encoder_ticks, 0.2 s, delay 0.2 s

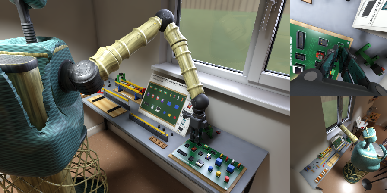R joints 121 33 -66 120 84 -41 161, 196 -754 791, -1 -1 -100, 81 -58 0, 14. Torso joints 624. Base. Camera -705 -638 1515, 87 16 -47, 18 -98 -1
3428,2419,1300,3414,3007,1580,3881,14,624,0,0,2048

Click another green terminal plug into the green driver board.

3428,2423,1304,3415,3016,1585,3872,0,624,0,0,2048
